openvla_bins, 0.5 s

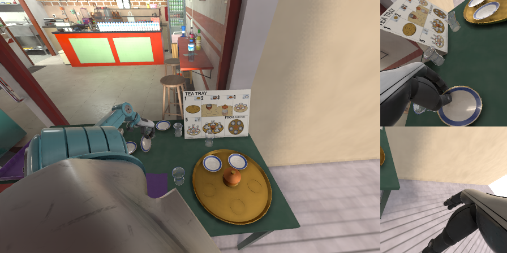R 446 401 245, 0 74 67, 79 -41 46, 96, tips 15 -12 123, 21 106 124, 4 106 125. L -239 60 804, -11 79 60, -80 28 -53, 0, tips 16 -40 123, 21 -54 123, 4 -53 124. Base. Head 52 42. Camera 673, 0 -74 -67

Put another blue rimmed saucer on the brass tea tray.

128 128 128 128 128 128 255 128 128 128 128 128 128 128 128 128 127 125 125 128 128 128 0 128 128 128 128 128 128 128 128 128 128 128 128 128 128
